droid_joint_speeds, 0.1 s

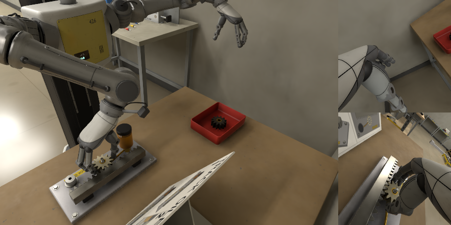R joints 105 60 -114 94 -88 94 -33, 578 -326 52, 0 0 -100, -16 -99 0, 50, tips 13 17 134, 25 82 136, 7 82 135, -12 47 60. L joints 58 85 -37 123 74 -80 54, 607 365 211, 0 0 -100, -100 0 0, 104, tips 9 10 133, 25 -112 135, 7 -113 135, -11 -113 131. Torso joints 620. Base. Camera 967 -545 542, -47 64 -61, 80 60 1

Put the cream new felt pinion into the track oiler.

[0.12, 0.07, 0.04, 0.02, 0.05, 0.12, -0.07, 0.52, -0.004, -0.011, -0.009, -0.001, 0.012, 0.001, 0.002, 0.012, 0.002, 0.000, 0.000, 0.000, -0.01, 0.01, 0.01, 0.01, 0.00, 0.01, 0.00, 0.00, 0.000, 0.000, 0.000, 0.000, 0.000, 0.000, 0.000, 0.000, 0.000, 0.000, 0.000, 0.000, 0.001, 0.000, 0.000, 0.00]
